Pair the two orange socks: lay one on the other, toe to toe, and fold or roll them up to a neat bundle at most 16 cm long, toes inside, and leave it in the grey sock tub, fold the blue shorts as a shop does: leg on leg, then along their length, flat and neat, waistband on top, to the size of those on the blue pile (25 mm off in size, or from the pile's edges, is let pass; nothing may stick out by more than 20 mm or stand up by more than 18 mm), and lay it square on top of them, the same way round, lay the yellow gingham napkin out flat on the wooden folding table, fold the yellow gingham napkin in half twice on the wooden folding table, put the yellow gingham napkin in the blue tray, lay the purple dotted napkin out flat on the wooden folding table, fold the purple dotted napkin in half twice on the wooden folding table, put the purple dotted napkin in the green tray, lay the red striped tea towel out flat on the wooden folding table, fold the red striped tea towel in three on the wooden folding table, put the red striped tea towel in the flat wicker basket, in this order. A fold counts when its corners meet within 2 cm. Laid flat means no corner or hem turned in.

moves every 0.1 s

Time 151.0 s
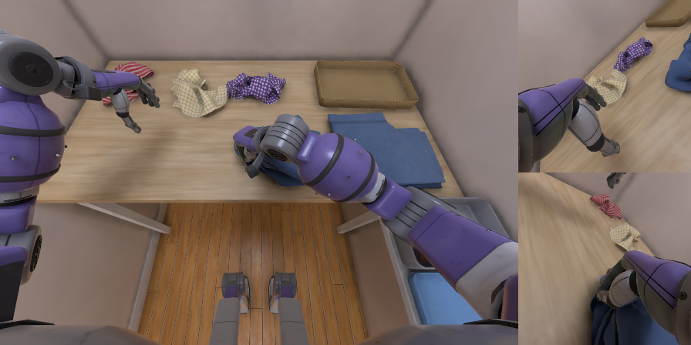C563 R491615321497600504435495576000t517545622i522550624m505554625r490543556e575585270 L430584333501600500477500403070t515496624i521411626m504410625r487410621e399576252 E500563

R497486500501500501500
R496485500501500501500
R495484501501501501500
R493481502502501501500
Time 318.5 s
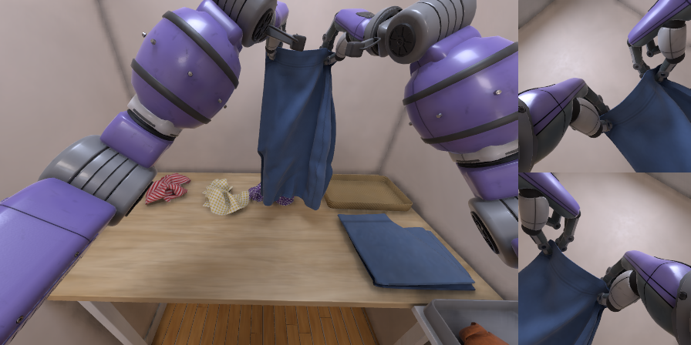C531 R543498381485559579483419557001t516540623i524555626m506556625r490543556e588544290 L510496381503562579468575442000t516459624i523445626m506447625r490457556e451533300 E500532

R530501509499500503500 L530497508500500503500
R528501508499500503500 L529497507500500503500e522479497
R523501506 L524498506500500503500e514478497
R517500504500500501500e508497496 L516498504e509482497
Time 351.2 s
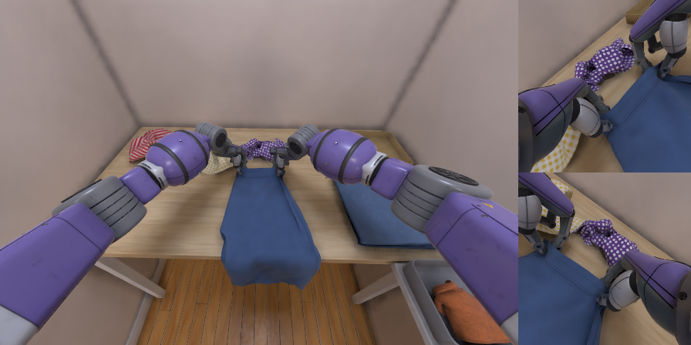C545 R518624371489599487484511598001t515538624i524554625m506555624r490543556e571560293 L483624372508599485467489406000t516460624i524447626m508448624r490457556e436566291 E500546

hold
hold
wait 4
Rt502519492i497489496m500492496 L500500501t501480492i497511496m498508496
R500500501t501508496i499498498m500500498r500499503 Lt500492496i498502498m498499499r500501503
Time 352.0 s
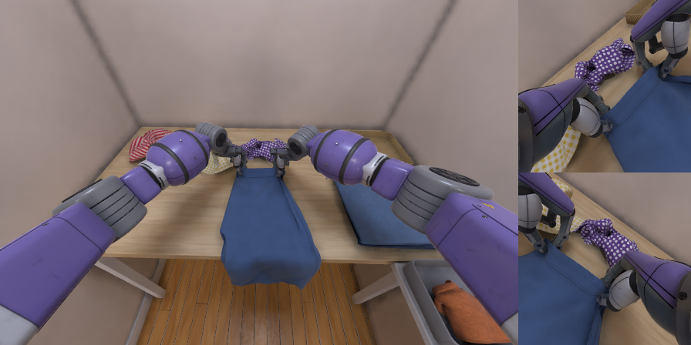C545 R518624371489599487484511598001t515538624i524555626m506555624r490543556e571560293 L483624373508599485467489406000t516460624i525447626m507448624r490457556e436566291 E500546

R500499502t500491500i500512500m500513501r500498507 L500499502t499510500i500487500m499486501r500501506
R500498503t500482501i500516500m500519501r500499507 L500499502t499520501i499483500m500480501r500502509
Rt500479502i500518500m500517502r500499506 L500499502t499522501i500481500m500481501r500502507
R499499502t500488501i500510500m500508501r500499504 L500499502t500513500i500489500m500490500
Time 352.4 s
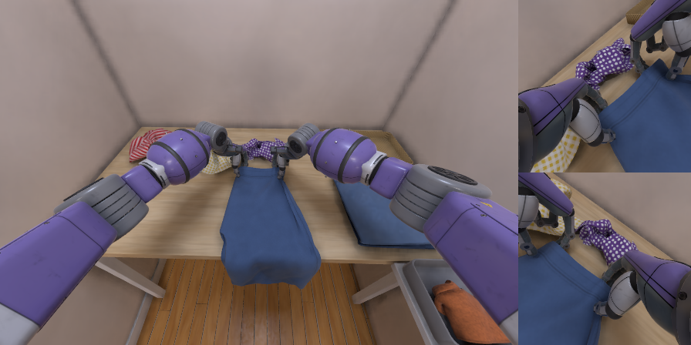C545 R518624371489599487484511598038t515520625i524573625m506574625r490541564e570560294 L483624373508599485467489406038t515479624i524428625m506426625r490460565e437565292 E500546

Rm500502500 L500499502t500504500m500497500
R500500502 L500500502r500500501
L500500501
Rt500501500
hold
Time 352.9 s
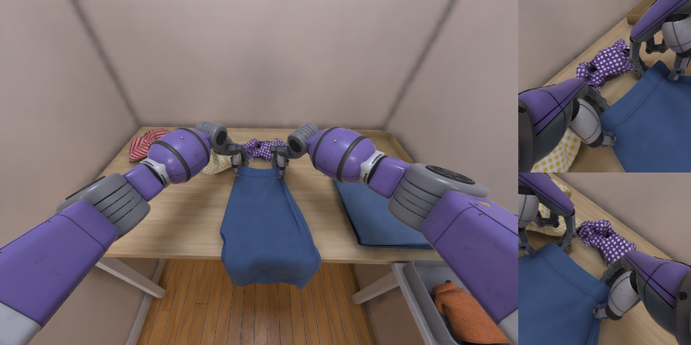C545 R518624372489599487484511598040t515519625i524574625m506574625r490540566e570560294 L483624374508599485467489406041t515481624i524425625m506425625r490460566e438565292 E500546

hold
hold
hold
L500500499
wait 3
R500490499t500494500i500505500m500505500 L500491500t500505500i500495500m500495500
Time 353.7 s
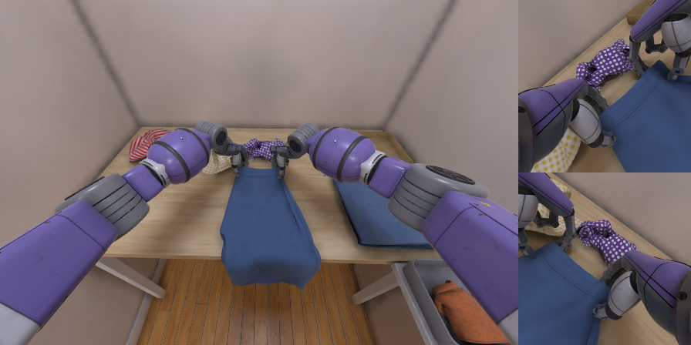C545 R518624372489599487484511598040t515519625i524574625m506574625r490540566e570560294 L483624374508599485467489406041t515481624i524425625m506425625r490460566e437565292 E500546

R500480497500499499500t500492500i500508500m500508500 L499481498500501500500t500508500i500493500m500492500
R502474492501496499500 L498474493501503500500i500494500
R504473486501493499500e524487496 L496474486501507500500m500497500
R508477477503488499500e532489491 L493479478502512501500
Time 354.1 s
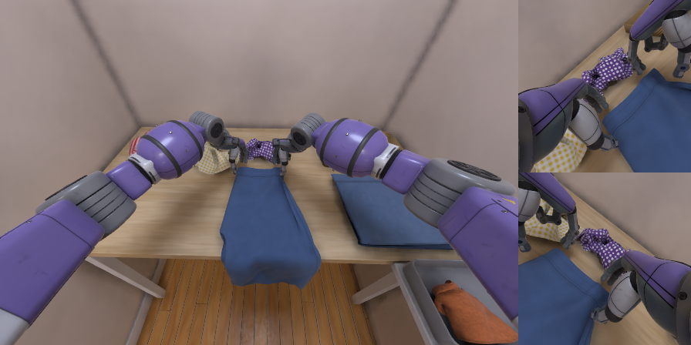C545 R519614369491599488479510597055t515512625i524582625m506582625r490540566e576556293 L482614371507599487462490408056t515488624i524418625m506418625r490460566e431563291 E500546

R510485470503484499500e535494485 L492485472504515501500
R511490466503483499500e535496482 L491489468504517500500
R511491465504482499500 L490490467504518500500
R512491465504482499500 L490491468504518501500
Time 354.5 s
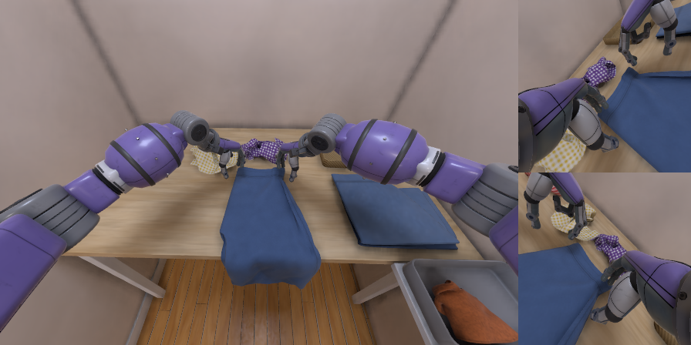C545 R524608355496600493456505590055t515512625i524582625m506582625r490540566e591553286 L478608358503600492442495419056t515489624i524418625m506418625r490460566e417565284 E500546

R512490465504482499500 L490490468504517501500e471496483
R512491466504482499500 L491491469504517500500e473494483
R511493467503482499500 L491492470503518500500
R510496468503482500500 L493495470503518499500
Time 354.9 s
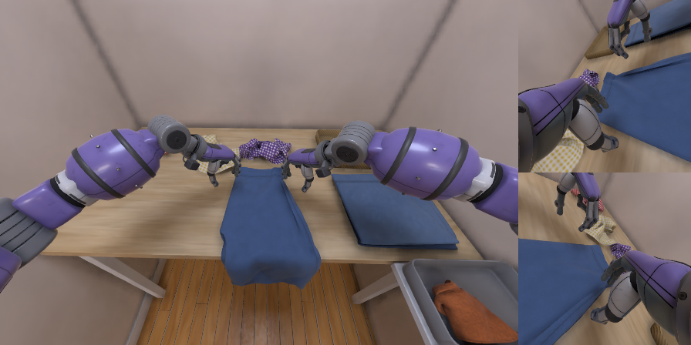C545 R529604341499600499434500575055t515512625i524582625m506582625r490540566e604551277 L474605345500600499423499437056t515489624i524418625m506418625r490460566e405563276 E500546

R508500470502482501500 L496499472502518498500
R506503471501482502500 L498503474501518498500
R505506473501483503500 L499505476501518497500
R505507474501483503500 L500507477500518497500
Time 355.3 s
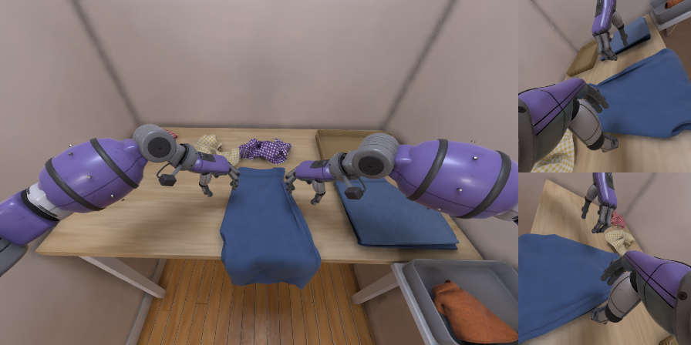C545 R532605329496600502417496556055t515512625i524582625m506582625r490540566e611550269 L473605334503600502409504459056t515489624i524418625m506418625r490460566e400563270 E500546

R505507474501483503500 L501507477500518497500
R505507475501483503500 L501507476500518497500
R505508475501483503500 L501507476500518497500
R505507474501483503500e507497489 L501508477500518497500
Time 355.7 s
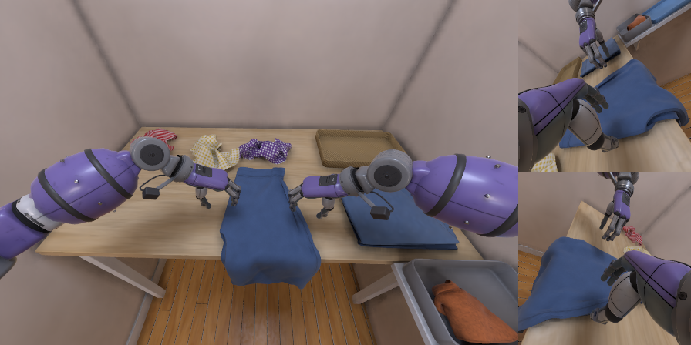C545 R534608318491600503406491533055t515512625i524582625m506582625r490540566e615550262 L473608323508600501401508485056t515489624i524418625m506418625r490460566e398565267 E500546

R505507475501483503500 L500507478500518497500
R504505480501486502500 L500506482500514497500
R503504485500490501500 L500504487500510498500
R502502492 L500502493500506499500
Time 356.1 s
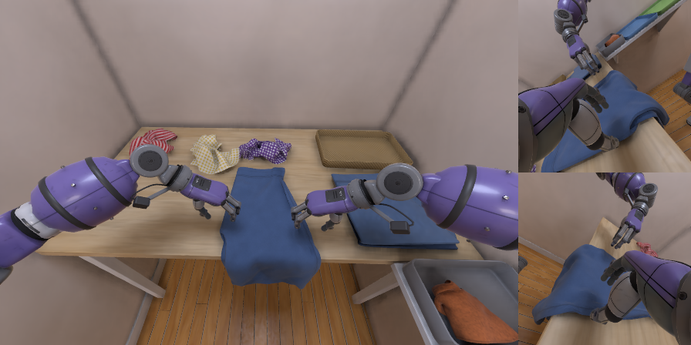C545 R535610309488599502402488513055t515512625i524582625m506582625r490540566e617549258 L474610316512599500401512506056t515489624i524418625m506418625r490460566e397566265 E500546

R500501498500498500500
R500500500
hold
E500502
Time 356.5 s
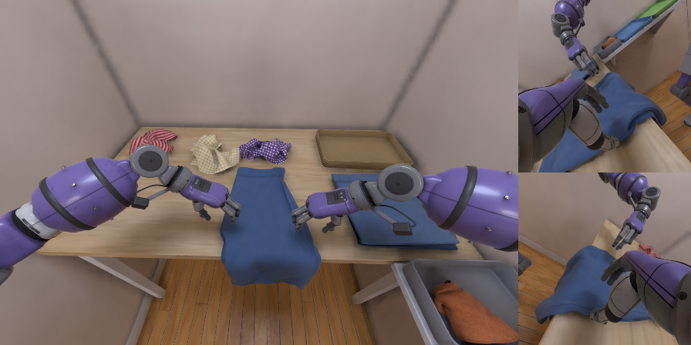C545 R535611308488599502401488511055t515512625i524582625m506582625r490540566e617549258 L474611315512599499401512508056t515489624i524418625m506418625r490460566e397566265 E500546

E500515
E500535
E500549
E500542
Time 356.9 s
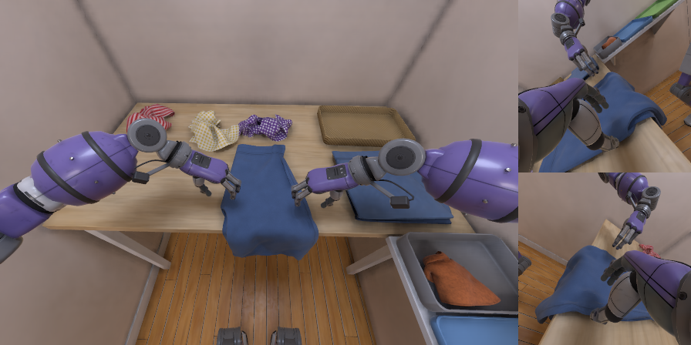C553 R536608310488599502401488511055t515512625i524582625m506582625r490540566e617546260 L474608317512599499401512508056t515489624i524418625m506418625r490460566e397563267 E500554

hold
hold
hold
hold
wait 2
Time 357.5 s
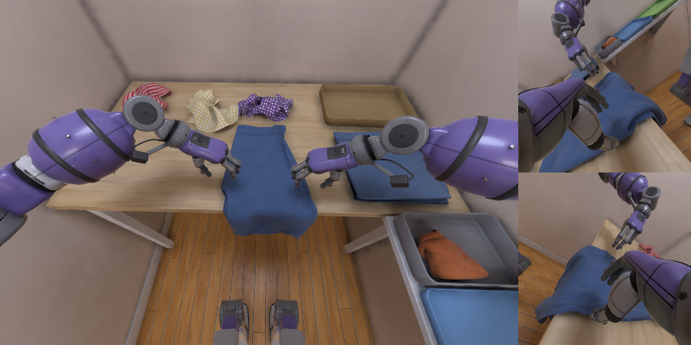C557 R535607311488599502401488511055t515512625i524582625m506582625r490540566e617545261 L474607318512599499401512508056t515489624i524418625m506418625r490460566e397562268 E500557

R500509500 L500509499
R499517501500499501500 L501517499
R499521501500498501500 L501520499500500499500
R500520501500498501500 L501519499
